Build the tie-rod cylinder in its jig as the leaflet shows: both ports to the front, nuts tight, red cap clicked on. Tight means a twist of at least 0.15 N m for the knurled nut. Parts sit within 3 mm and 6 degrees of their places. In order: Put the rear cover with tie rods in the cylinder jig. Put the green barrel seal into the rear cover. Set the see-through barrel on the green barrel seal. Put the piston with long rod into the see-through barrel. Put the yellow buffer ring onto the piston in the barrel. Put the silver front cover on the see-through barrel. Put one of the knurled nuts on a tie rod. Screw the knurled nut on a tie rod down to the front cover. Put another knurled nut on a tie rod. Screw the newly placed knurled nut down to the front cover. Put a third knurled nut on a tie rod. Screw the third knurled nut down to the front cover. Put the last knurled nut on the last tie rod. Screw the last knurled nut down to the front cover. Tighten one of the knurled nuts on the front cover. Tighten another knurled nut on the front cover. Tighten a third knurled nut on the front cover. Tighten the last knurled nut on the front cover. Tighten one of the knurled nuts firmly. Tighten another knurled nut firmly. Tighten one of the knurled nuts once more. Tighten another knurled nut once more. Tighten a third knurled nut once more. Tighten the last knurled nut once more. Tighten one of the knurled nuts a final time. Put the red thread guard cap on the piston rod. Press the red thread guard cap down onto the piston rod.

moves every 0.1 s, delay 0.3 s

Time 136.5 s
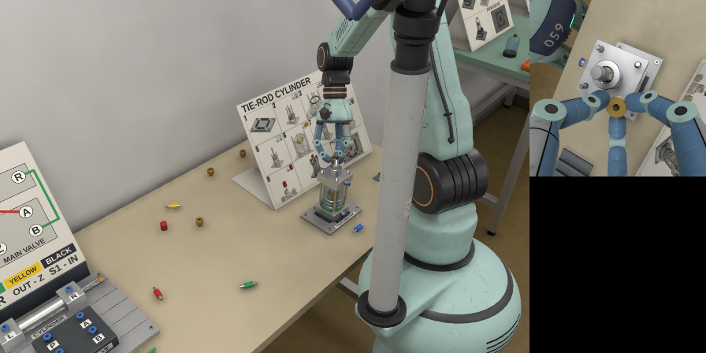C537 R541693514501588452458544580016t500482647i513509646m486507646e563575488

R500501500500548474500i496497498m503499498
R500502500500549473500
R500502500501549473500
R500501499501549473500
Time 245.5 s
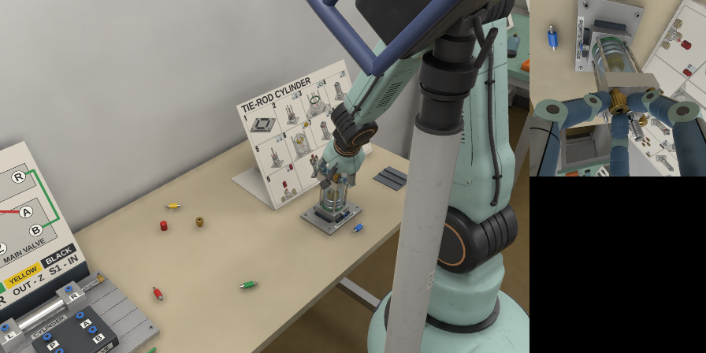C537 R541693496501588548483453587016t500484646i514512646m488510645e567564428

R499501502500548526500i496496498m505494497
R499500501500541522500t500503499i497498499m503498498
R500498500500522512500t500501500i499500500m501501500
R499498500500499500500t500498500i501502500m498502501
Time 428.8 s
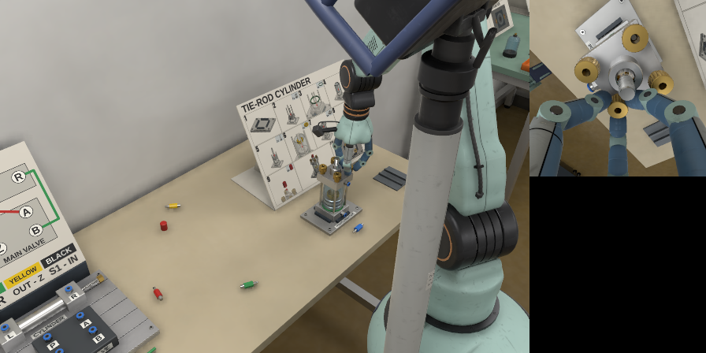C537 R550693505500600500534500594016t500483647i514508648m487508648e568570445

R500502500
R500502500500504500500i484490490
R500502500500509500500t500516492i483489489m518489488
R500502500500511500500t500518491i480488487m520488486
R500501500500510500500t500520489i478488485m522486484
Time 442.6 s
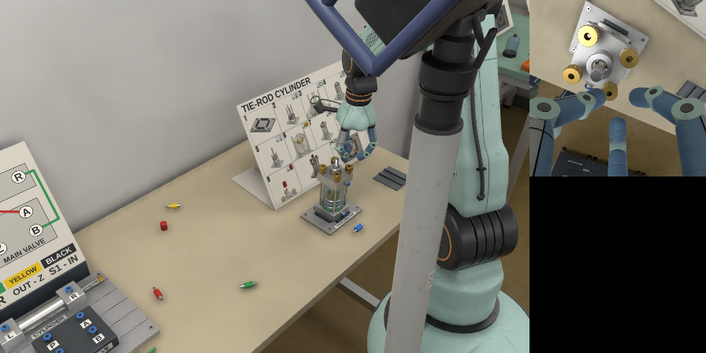C537 R550684509500600501574500567027t500478646i519511647m481511647e569569442

R483515504500501500500
R486521499
R493519498
R498514499
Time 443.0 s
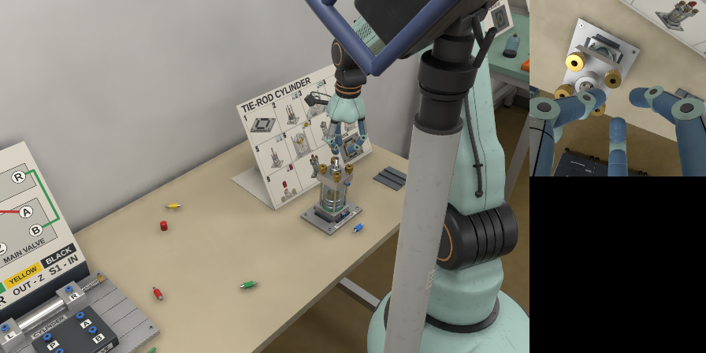C537 R543686514500600500576500565027t500478646i519511647m481511647e566572448

R500509500
R500506500
R500503500
hold
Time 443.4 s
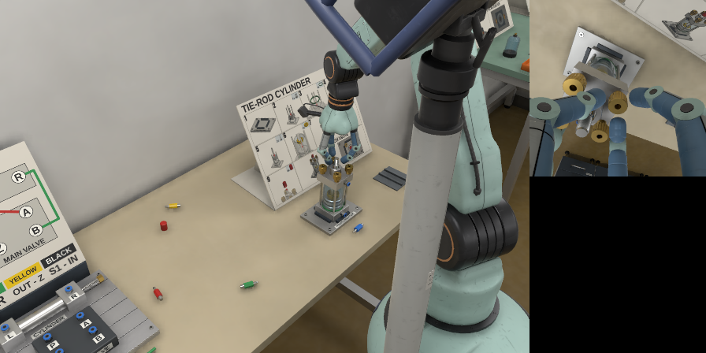C537 R541693513500600500576500565027t500478646i519511647m481511647e564574451

hold
hold
Rt500511500i490495500m510494500
Rt500504498i494497497m506496497
Rt500503500i496498500m503498500
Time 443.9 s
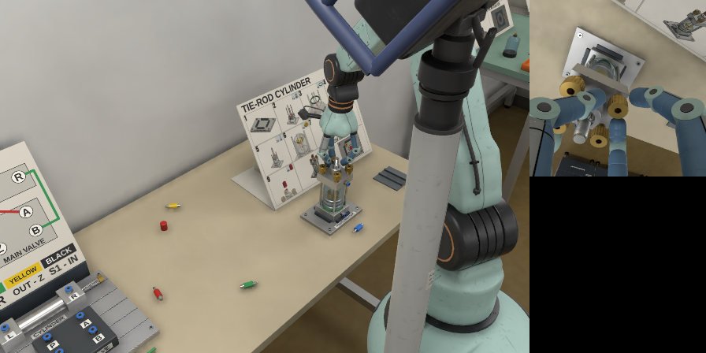C537 R541693513500600500576500565027t500478646i519511647m481511647e564574451

Rt500503499i496498498m503498499
R500501500t500511497i487492494m512493495
R500502500t500517492i479488487m520488487
R500502500500504500500t500514493i482490489m517490489
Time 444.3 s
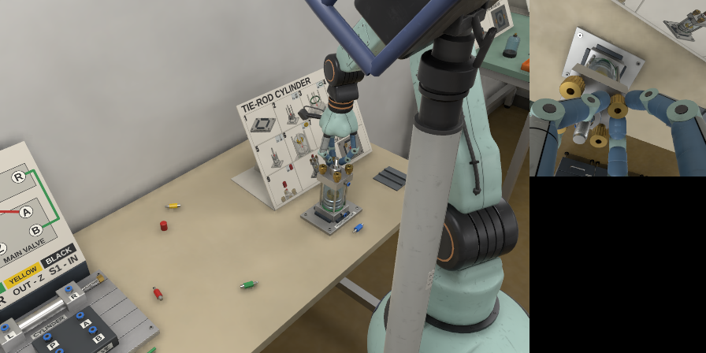C537 R541693514500600500576500565017t500483646i515508647m486508647e564574451

R500501500500509500500t500515492i480489487m519489488
R500501500500511500500t500517491i478488486m520488487
R500501500500510500500t500518490i475487484m522486485
R500501500500510499500
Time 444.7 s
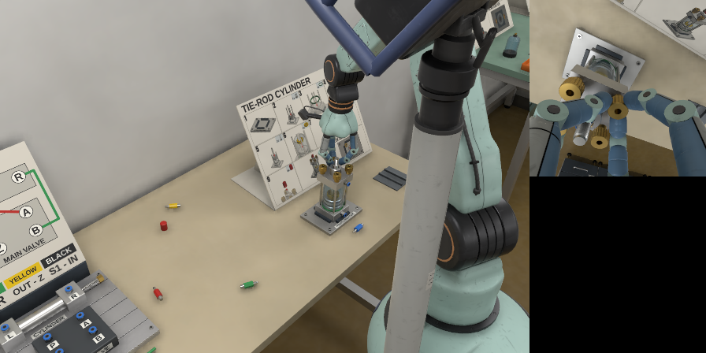C537 R541694513500600500581500559013t500485646i514507646m488508646e564574452

R500501500500511499500m521485485
R500501500500511500500
R500501500500510500500
R500501500500510500500
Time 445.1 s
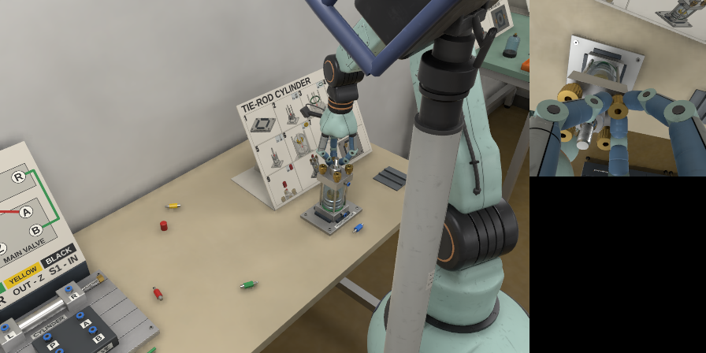C537 R541694513500600500588500547013t500486646i513507646m488508646e563574452

R500501500500511500500i474490484m520484485
R500501500500511500500
R500501500500509500500
R500501500500506500500i473492484m518482485
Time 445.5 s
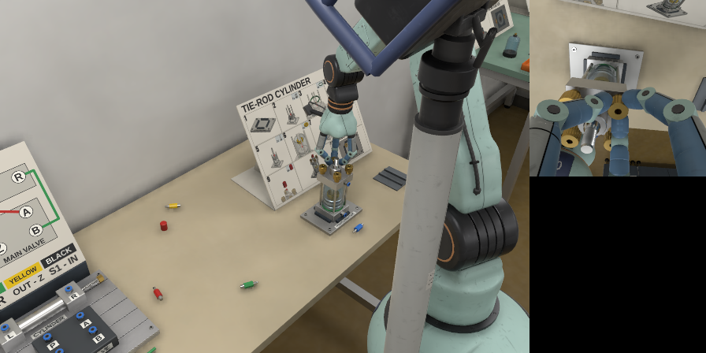C537 R541694513500600500595500533013t500486646i514505646m489509645e563574452

hold
hold
Rt500514493i479495489m514485490
Rt500505498i492498497m505495497
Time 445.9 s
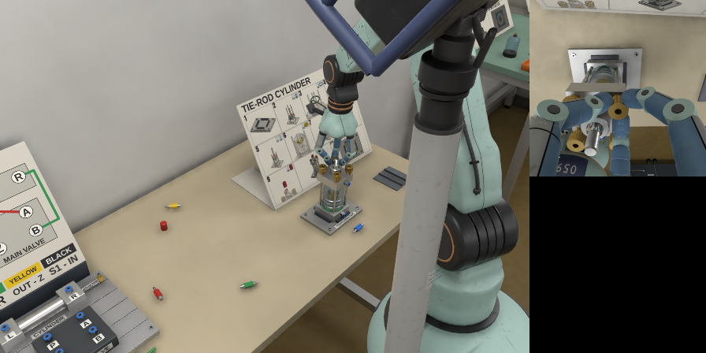C537 R541694513500600500597500524015t500485646i516505646m489511646e563574452

Rt500499500i501500500m499500500
Rt500497500i502502500m497501500
Rt500496500i502502500m497501500
hold
Rt500499500m497501500
hold
Rm496501501
hold
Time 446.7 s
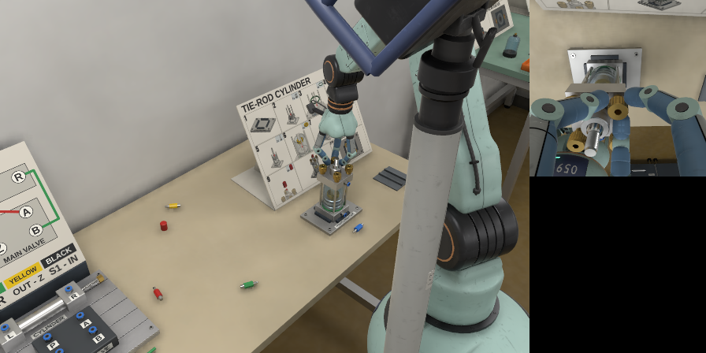C537 R541694514500600500597500524020t500481646i518506647m488511645e563574452

hold
R500499500500493500500t500498500i502503500m492502502
R500497500500488500500t500497500i502504500m490501502
R500492500500491501500m490501502
R500485500m492501502
R495479502500501500500i500501500m498500500
R489477502500503500500i499501500m501500500
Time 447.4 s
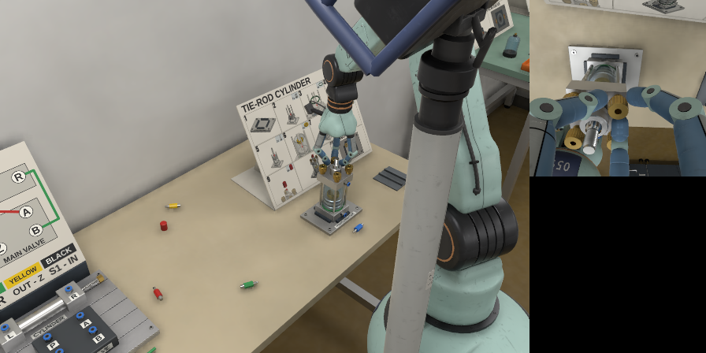C537 R541693513500600500594500534026t500479646i519509646m482512646e564574451

R484483498500506500500t500505499i493497498m509496497
R482490493500508500500t500501500i499500500m505498500
R485499487500508500500t500505498i492496497m508496497
R490506484500508500500t500499501i502501501m500501501
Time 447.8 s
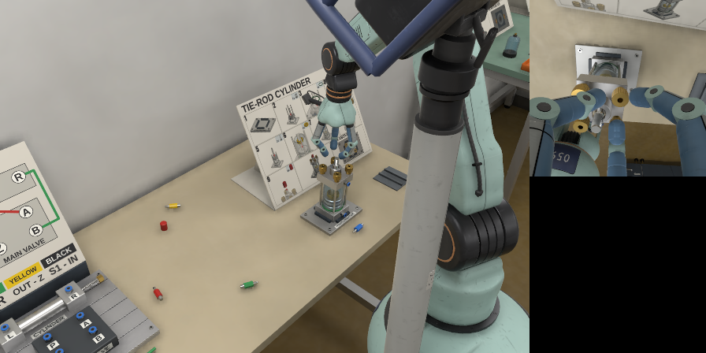C537 R538684514500600500595500533029t500478646i519511646m478512647e564572447

R496514484500507500500m499501501
R501520487500504500500
R502519493500502500500
R501513498
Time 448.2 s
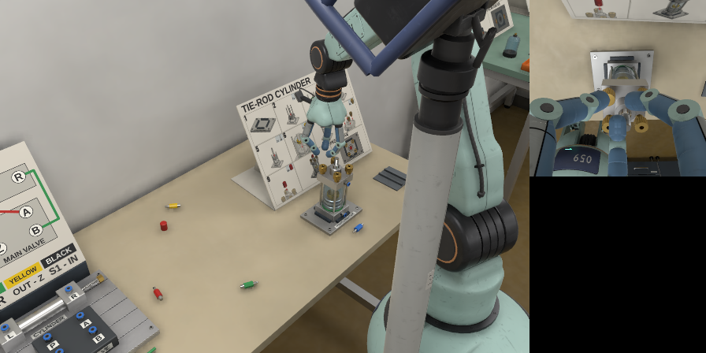C537 R533685508500600500598500521020t500481646i515509645m484509646e562571445

R500510500
R500507500
hold
R500501500
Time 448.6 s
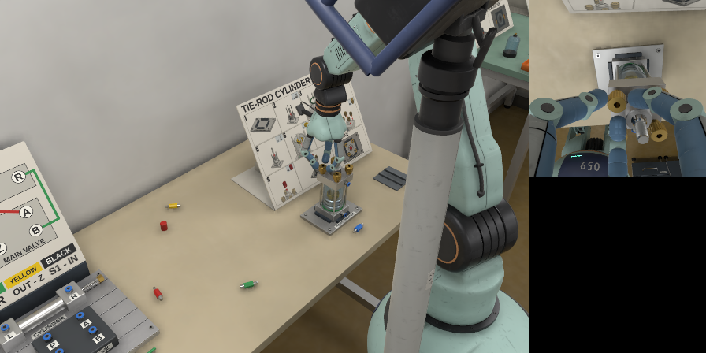C537 R533692506500600500598500518024t500480647i517510647m483510647e561572447

Rm499500500
hold
Rt500505500i496498500m504498500
hold
Rt500505500i495497500m504498500
Rt500500499i495497500m504497500
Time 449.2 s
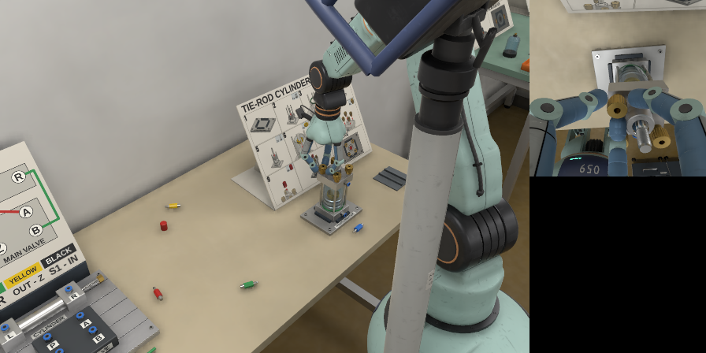C537 R533693506500600500598500518022t500481647i517510647m484510646e561573447

R500500500t500504498i496498498m504497498
Rt500512494i487493492m513492492
Rt500519491i480488486m521488486
Rt500520489i477486484m523487484
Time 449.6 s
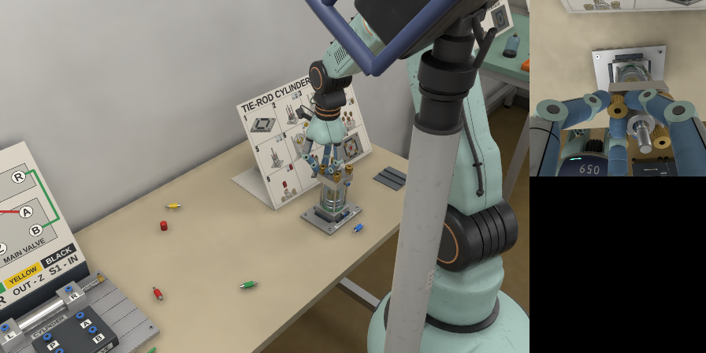C537 R533694506500600500598500518014t500484646i513508646m487507646e561572447

R500501500500501500500
R500501500500504500500m523487484
R500501500500508500500t500518490i479486485
R500501500500510500500
R500501500500510500500
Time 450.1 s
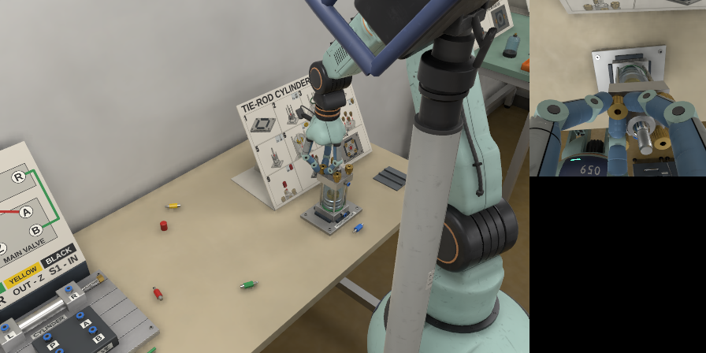C537 R533694506500600500599500515013t500486646i512508646m487507646e561573447

R500501500500510500500
R500501500500511500500
R500501501500511500500i477488484m521485485
R500501501500510500500
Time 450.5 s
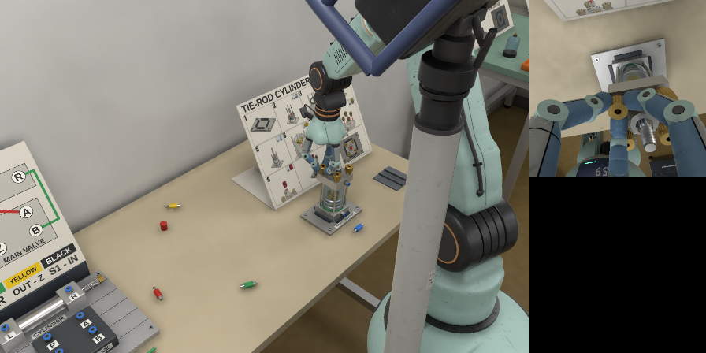C537 R533694505500600500600500500013t500486646i513506646m489508646e561573447

R500501501500510500500i476490484m519484485
R500501500500511500500
R500501501500511500500i475492484m518483485
R500501501500510500500
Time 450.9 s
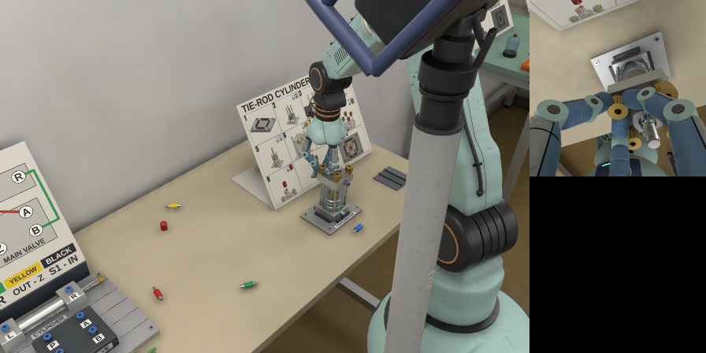C537 R533694505500600500599500485013t500486646i514505646m490509645e561573447

R500501501500506500500i474493485m517481486
hold
hold
Rt500509496i487496494m510491494
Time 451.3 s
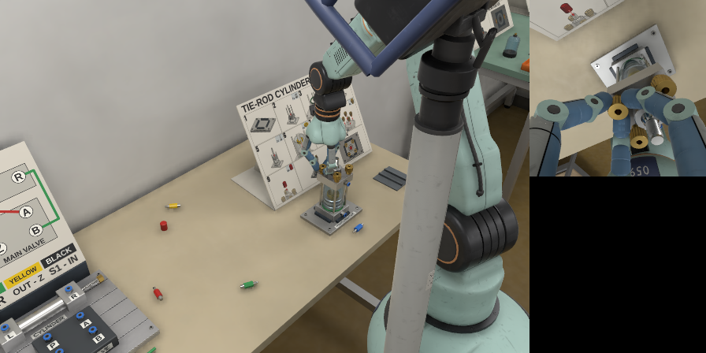C537 R533694505500600500596500472013t500486646i514504646m490510645e561573447

Rt500501500i500499500m501500500
Rt500498500i502501500m498501500
Rt500496500i503502500m497501500
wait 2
Ri503502501
Ri503503501
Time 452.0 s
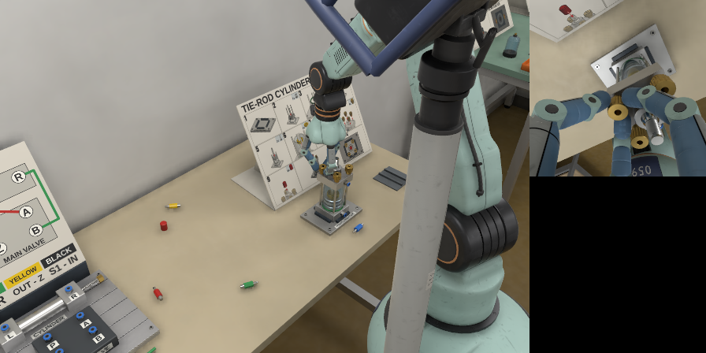C537 R533694506500600500596500472018t500482646i516504645m488513646e561573447

hold
Ri504503501
hold
Ri504503501
Ri504504502
R501500500499496500500t500498500i506507502m496500500
R501499501499489500500i506509502m495499500
R501498501500478500500t500498500i506509502m495499501
R500499501500467500500i506508502
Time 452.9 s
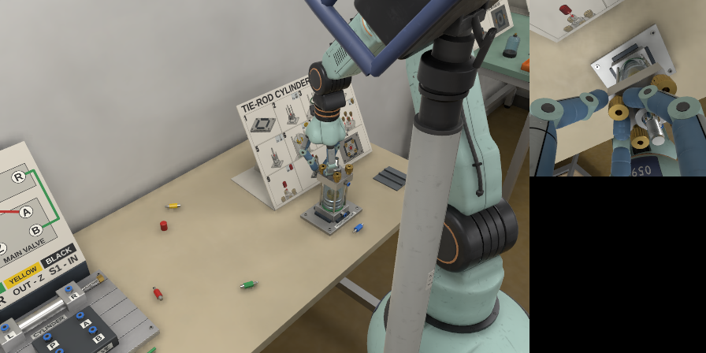C537 R533694505500600500596500472020t500481646i517505645m487512646e561573447

R500500501500469501500t500499500m498500501
R500500501500484501500i503503501
R500500500500496500500i498497500m499501500
Ri496496499
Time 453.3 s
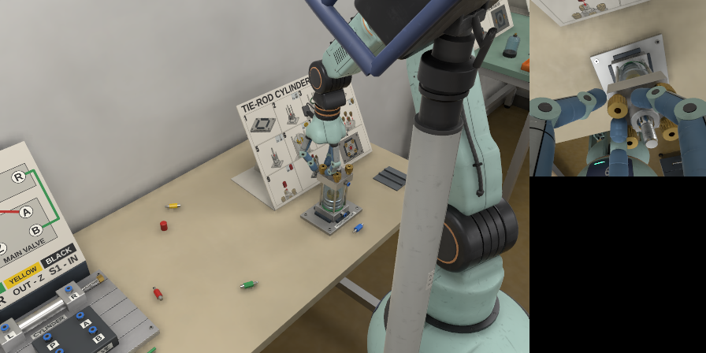C537 R533693506500600500600500509029t500479646i522514647m482511646e561573447

Rt500511500i489492499m509495500
Ri489492499
Rt500504500i496497500m502499500
Rt500505496i492495495m509495494
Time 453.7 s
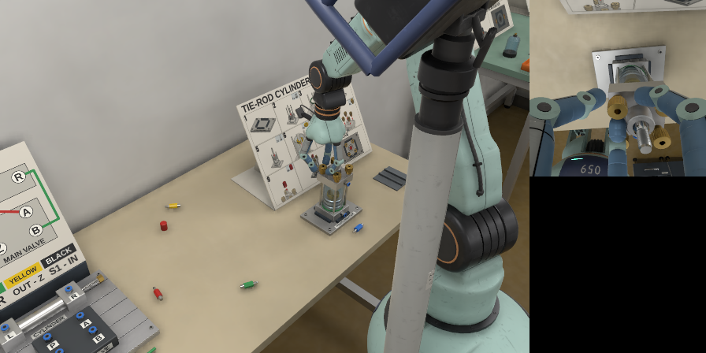C537 R533693506500600500599500517028t500478646i520513647m482510646e561573447

Rt500514491i483490488m519489487
Rt500515491i482489487m520488486
Ri483490489m519489487
Ri484490490
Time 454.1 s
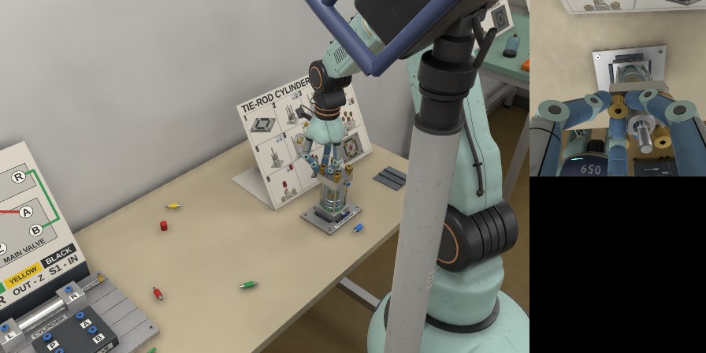C537 R533693506500600500599500517015t500485646i513508646m486508646e561573447

R500500500m519490488
hold
R500501500500502500500
R500502500500506500500t500515492i483489489m520489487
R500501500500508500500t500517491i481488487m523487485
R500501500500509500500t500519489i478487484m525486482
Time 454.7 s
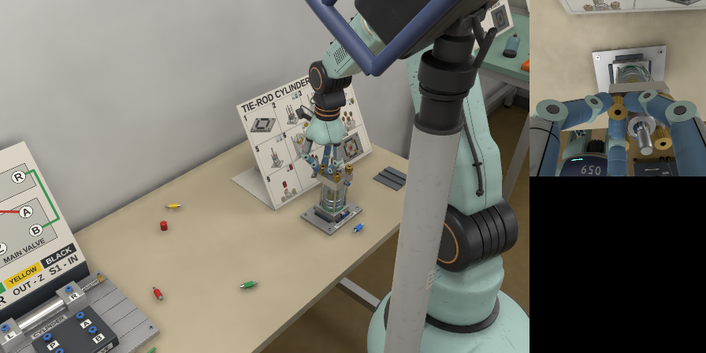C537 R533694506500600500599500516013t500486645i512508645m487507646e561573448

R500501500500507500500t500520488i476487483m526485481
Rt500517490i478489486m523485484
R500501500500501500500t500519488i476487483m524484481
hold
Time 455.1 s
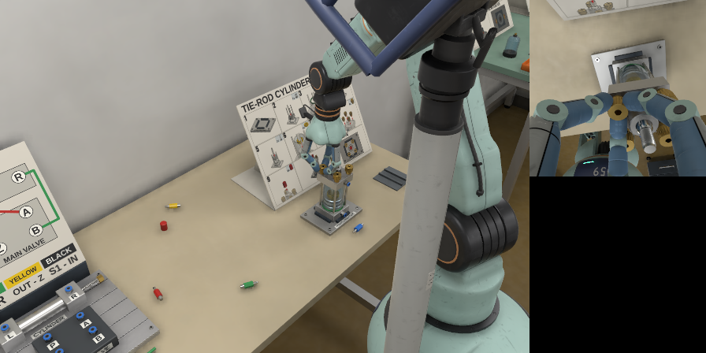C537 R533694506500600500600500504013t500486645i513507645m488508645e561573447

Rt500519489m524483482
Ri475488483
hold
hold
Rt500510495i487494493m513491492
Rt500499500i500499500m501500500
Rt500498500i502501500m498501500
Rt500497500i503502500m497502500
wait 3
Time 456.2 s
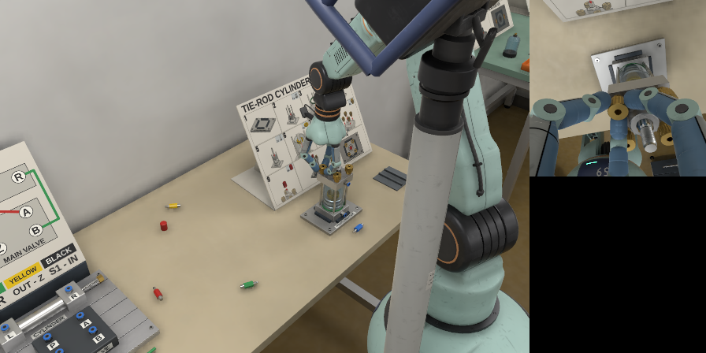C537 R533694506500600500600500503018t500483645i516508645m486509645e561573447

Rm498501500
hold
Rm497501501
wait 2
R500499500
R500498500500499500500t500503501i497499501m500499502
Rt500500501i499501500m499500501
Rt500507497i490495495m510494495
Rt500516492i479489488m521487487
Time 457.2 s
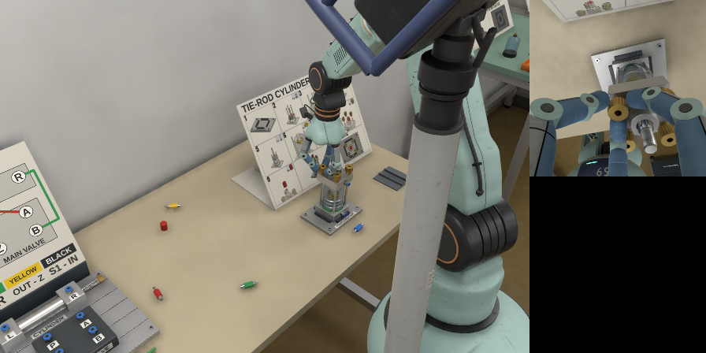C537 R533694506500600500600500503021t500482645i517509645m484510645e561573447

Rt500518490i477487485m523487485
Rt500513494i482490490m518490490
Rt500514493m518490489
R500500500i482489489
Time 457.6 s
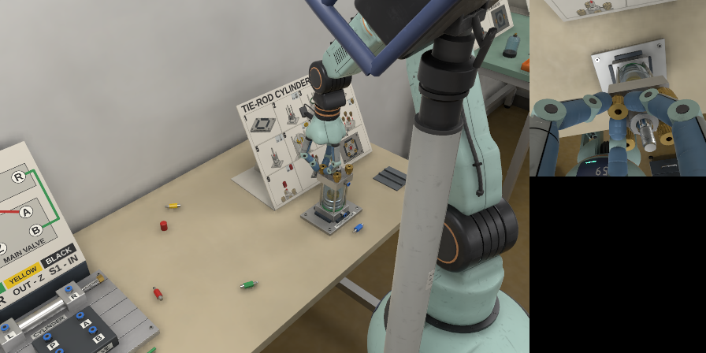C537 R533694506500600500600500504013t500486645i513507645m487507645e561573447

R500501500i481489488m519489488
R500501500500504500500t500515492i481488487m520489488
R500501500500508500500i480488487m520489487
R500501500500509500500
R500501500500509500500t500518490i477487484m522486485
R500501500500509500500t500519489i475487482m524485483
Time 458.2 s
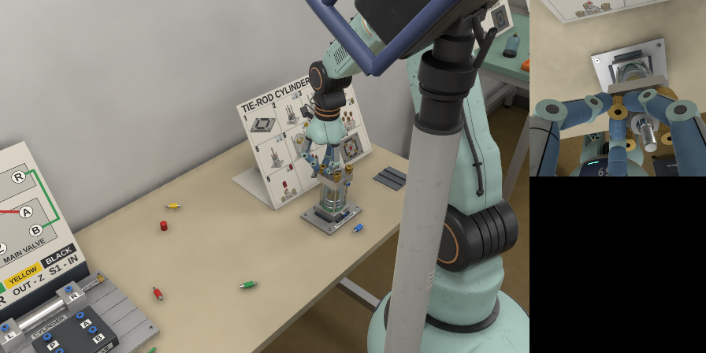C537 R533694506500600500600500498013t500486645i513507645m487508645e561573447

R500501500500509500500m523485483
R500501501500509500500i474488482m522484484
R500501501500509500500i473489482
R500501501500506500500
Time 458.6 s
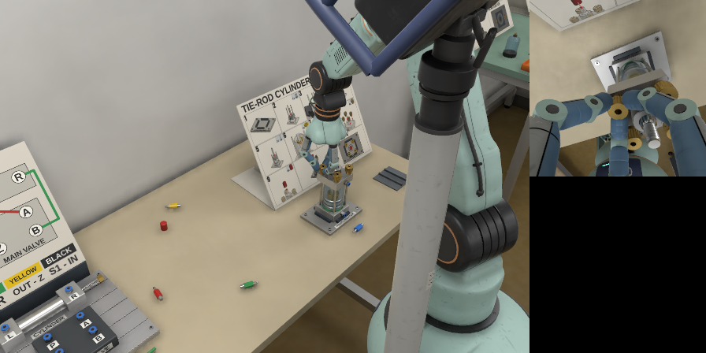C537 R533694505500600500599500483013t500486645i514505645m489509644e561573447

Ri472490482m520482484
hold
hold
hold
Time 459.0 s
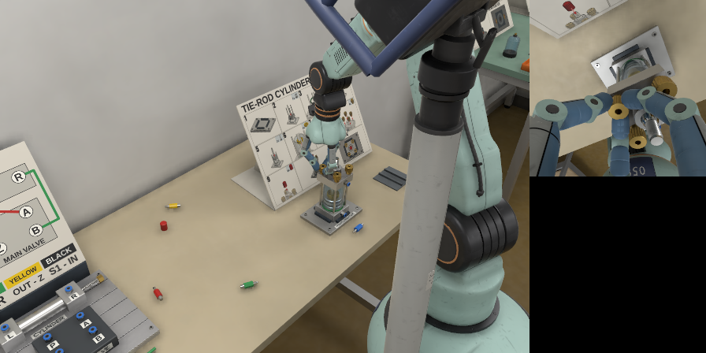C537 R533694505500600500597500477013t500485645i515505645m489510645e561573447

Rt500510495i485495492m511490493
Rt500501500i499500500m501500500
Rt500498500i502501500m498501500
Rt500497500i503502500m497501500
hold
hold
Rt500499500
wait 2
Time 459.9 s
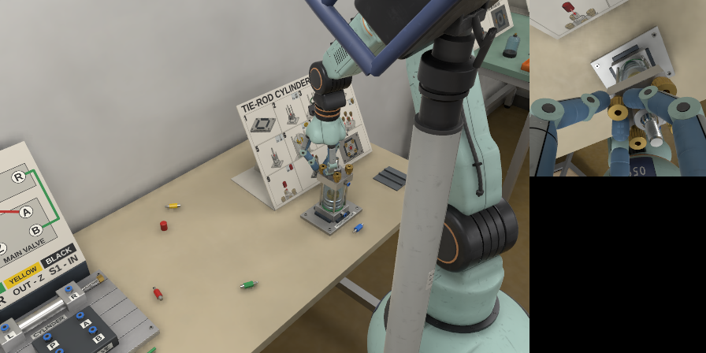C537 R533694506500600500597500476019t500482645i516506644m486511645e561573448

Ri503502501
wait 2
R500499500500488500500i503502501
R500498500500477500500
R500498500500472500500
R500499501500474500500t500503501i496501501m501497501
R500500501500484500500t500508501i491498501m505494501
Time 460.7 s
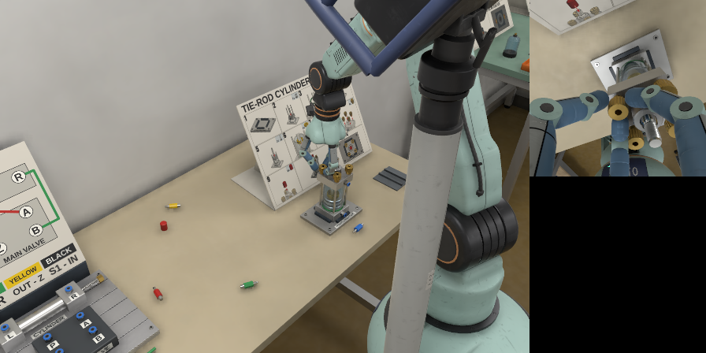C537 R533694506500600500600500494021t500482645i519507645m486511645e561573447

Rt500501501i495500501m501497501
Rt500501498i496499497m504497497
R500501500t500508494i490495492m513492491
Rt500514492i484491489m518489487
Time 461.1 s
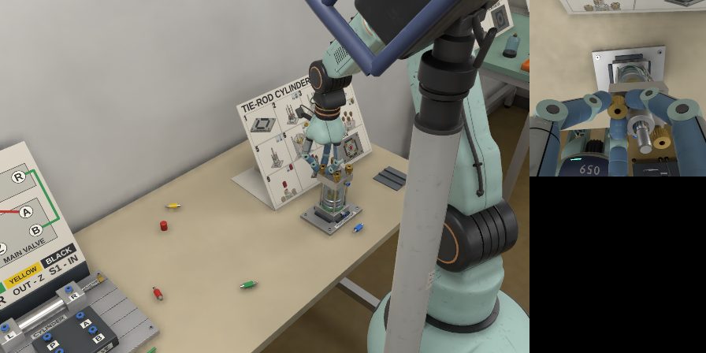C537 R533693506500600500598500518017t500484647i514508647m485509647e561572447

Rt500510495i489494494m514492492
Rt500509495i490494494
hold
R500500500m513492492
R500501500500501500500
R500501500500504500500
R499502500500508500500
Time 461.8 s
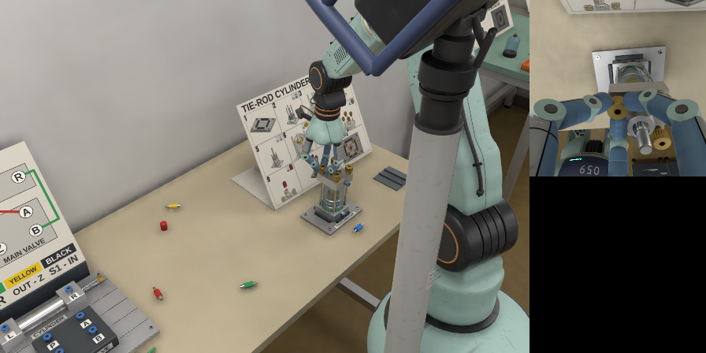C537 R533694506500600500598500518014t500485645i513507644m487508645e561573447

R499502500500510500500
R500501500500510500500i489494494m514491492
R500501501500510500500t500511495i486493492m516489490
R500501501500511500500t500513493i484492490m517488488
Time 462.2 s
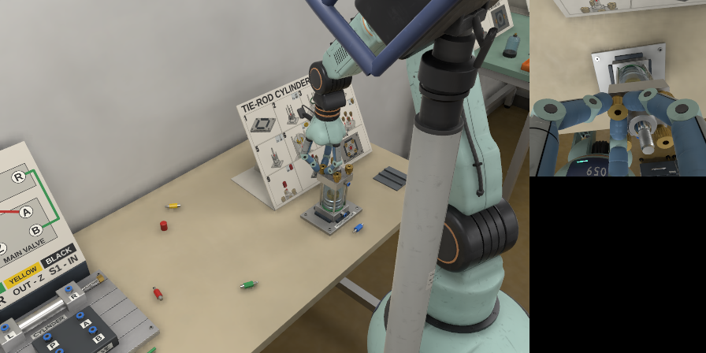C537 R533694506500600500600500508014t500486644i514507644m487509645e561573447

R500501501500511500500t500514493i482492490m518487487
R500501501500510500500i482493490
R500501501500510500500i482494490m516486488
R500501501500511500500
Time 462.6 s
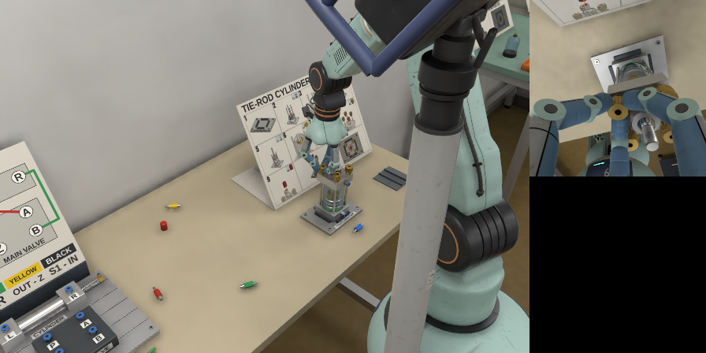C537 R533694506500600500600500492013t500486644i514505644m489510644e561573447

R500501501500511500500
R500501501500510500500i481496490m515484488
R500501501500507500500
Rm514482488
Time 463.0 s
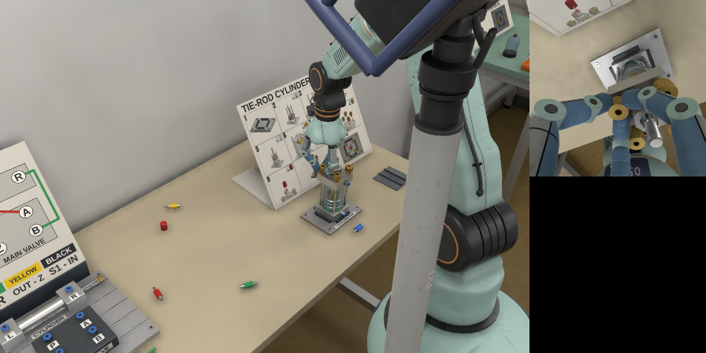C537 R533694505500600500597500477013t500486644i515504644m490511644e561573448

hold
Ri481498491m513481488
hold
hold
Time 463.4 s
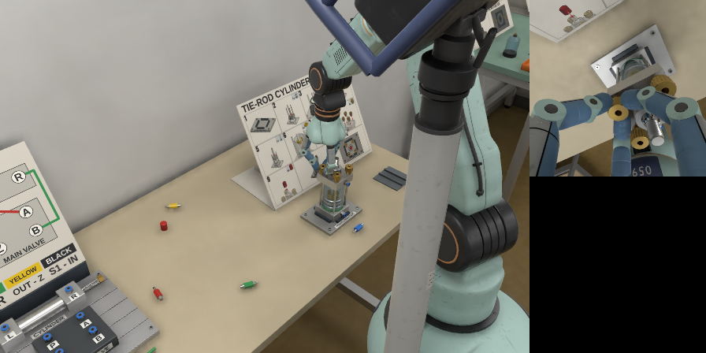C537 R533694506500600500596500471014t500485645i515504644m489512644e561573448

Rt500507497i491498496m508491495
Rt500501500i500499500m501500500
Rt500498500i502501500m498501500
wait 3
R500500500
Ri501502501
hold
hold
Rm500499500
hold
Ri501502501
hold
hold
R500499500i501503500m501499499
R501498500t500498500i502504500m499499499
R501498500i502503500
R500498500i501499500m499500500
